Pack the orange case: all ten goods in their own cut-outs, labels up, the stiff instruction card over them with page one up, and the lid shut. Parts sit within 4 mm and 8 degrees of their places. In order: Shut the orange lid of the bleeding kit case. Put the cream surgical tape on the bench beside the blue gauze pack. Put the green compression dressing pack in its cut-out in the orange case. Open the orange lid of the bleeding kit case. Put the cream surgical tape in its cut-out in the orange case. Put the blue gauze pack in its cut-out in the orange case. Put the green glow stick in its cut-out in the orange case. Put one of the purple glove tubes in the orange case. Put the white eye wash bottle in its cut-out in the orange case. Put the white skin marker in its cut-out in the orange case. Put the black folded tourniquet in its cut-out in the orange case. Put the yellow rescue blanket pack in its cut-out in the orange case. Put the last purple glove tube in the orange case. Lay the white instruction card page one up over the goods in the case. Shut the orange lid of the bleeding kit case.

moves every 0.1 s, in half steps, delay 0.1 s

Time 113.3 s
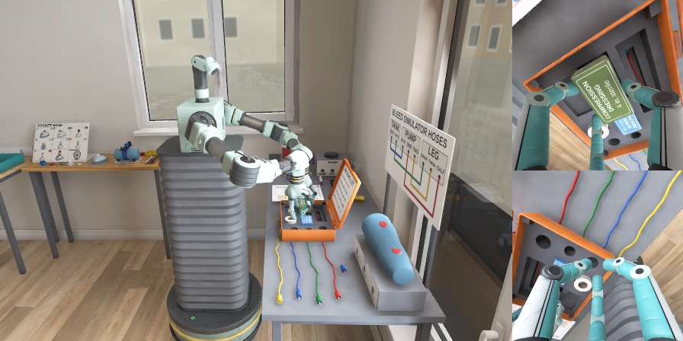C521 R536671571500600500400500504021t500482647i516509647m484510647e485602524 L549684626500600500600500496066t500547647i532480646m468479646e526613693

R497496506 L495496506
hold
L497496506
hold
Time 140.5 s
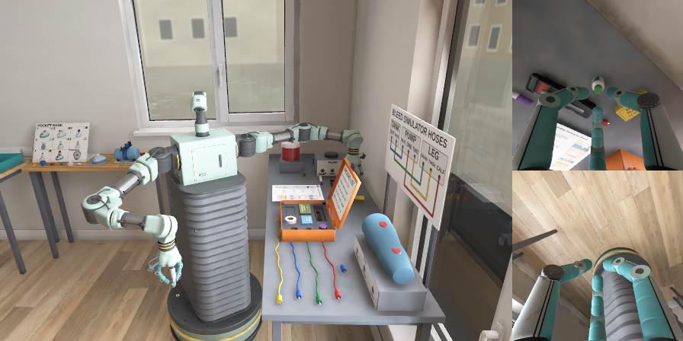C521 R413710519500600500454500589021t500482647i516509647m484510647e345641539 L628689698500600500589500455032t500524647i521488646m479488647e560621716

L498538500500500498500
hold
L498502500
hold
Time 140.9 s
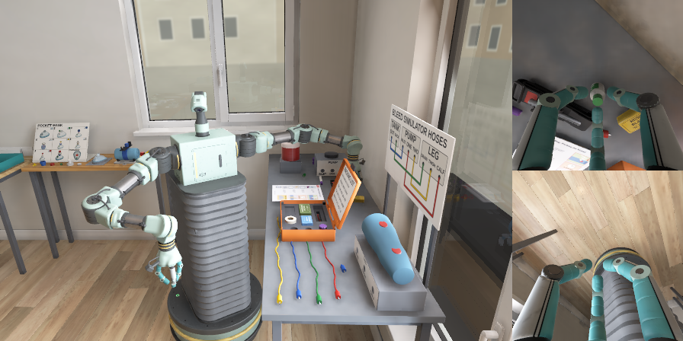C521 R413710519500600500454500589021t500482647i516509647m484510647e345641539 L628694698500600500589500455033t500525647i521487647m479487647e561622715

hold
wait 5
Lt500494500i495503500m505503500
hold
Lt500494500m505503500
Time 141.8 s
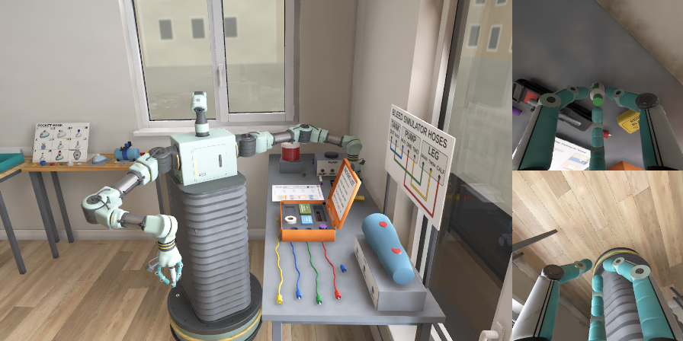C521 R412710519500600500454500589021t500482647i516509647m484510647e345641539 L628694698500600500589500455026t500520647i518489647m482489647e561622716

Lt500494500i495503500m505503500
Lt500494500i495503500m505503500
Lt500494500i495503500m505503500
Lt500494499i495503499m505503499
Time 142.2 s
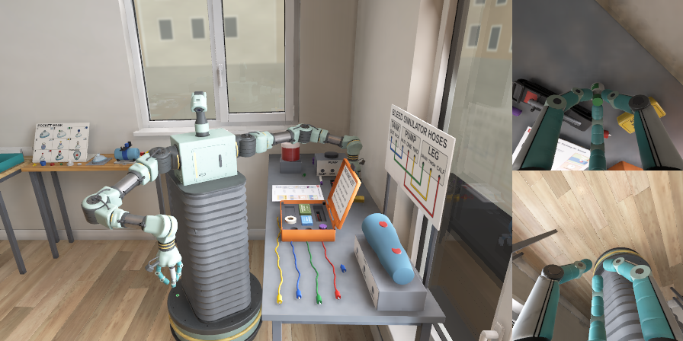C521 R413710519500600500454500589021t500482647i516509647m484510647e345641539 L628694698500600500589500455014t500514647i513492647m486492647e561622716

Lt500499499i495503499m501501499
Lt500496498i495503497m505503497
Lt500493496i492505495m510506494
Lt500493497i494504496m509505496
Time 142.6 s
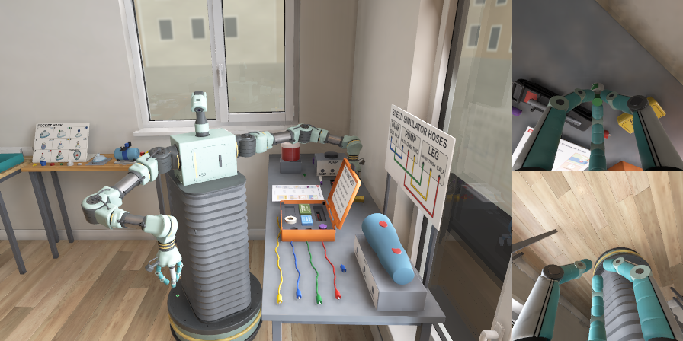C521 R413710519500600500454500589021t500482647i516509647m484510647e346641539 L628694698500600500589500455012t500513647i512493647m487493647e561622716

hold
Lm507504497
hold
L496494500
L492474497
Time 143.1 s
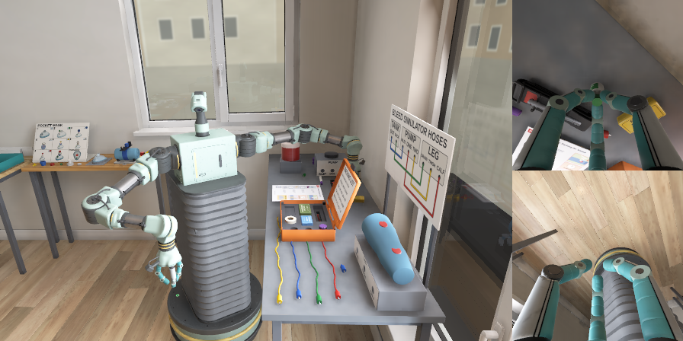C521 R413710519500600500454500589021t500482647i516509647m484510647e345641539 L628694698500600500589500455011t500513647i512493647m488492647e561622716

L487450492
L464432476500498500500e480494532
L438424457
L416428438
